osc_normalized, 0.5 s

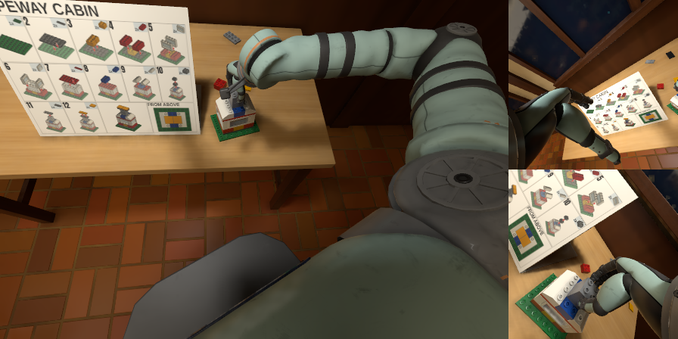R 515 -239 830, 1 -2 -100, 99 -10 1, 26, tips 13 19 104, 18 58 105, 4 58 105. L 467 4 1178, 0 0 -100, -100 0 0, 81, tips 13 10 103, 18 -89 104, 3 -90 105. Base. Head -30 55. Camera 160 -37 1267, 31 -29 -91, -49 -87 11

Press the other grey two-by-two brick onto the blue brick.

[-0.001, 0.001, 0.010, 0.000, 0.000, 0.000, 0.09, -0.001, -0.084, 0.007, 0.000, 0.073, 0.003, 0.000, 0.063, 0.002, 0.002, -0.002, -0.001, 0.000, 0.000, 0.000, -1.00, 0.000, 0.000, 0.000, 0.000, 0.000, 0.000, 0.000, 0.000, 0.000, 0.000, 0.000, 0.000, 0.000, 0.000]
